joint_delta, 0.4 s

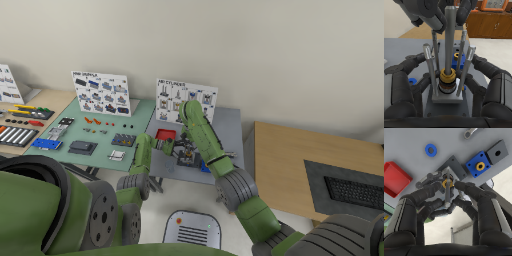R joints -34 -1 71 35 132 132 -66, 472 69 183, 0 0 -100, -62 -78 0, 22, tips 18 -19 147, 18 19 147, -18 19 146, -18 -20 147. L joints 19 -2 35 38 115 -128 23, 459 82 101, 0 -97 -26, -100 0 0, 74, tips 18 45 147, 18 -45 147, -18 -22 146, -18 22 147. Torso joints 819. Base. Camera 106 12 836, 58 8 -81, 14 -99 0

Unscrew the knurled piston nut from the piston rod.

R493520519440519468226500t500501500i500500500m500500500r500499500 L500498501501500500501501t500500500i500500500m500509497r500492498 B500500500
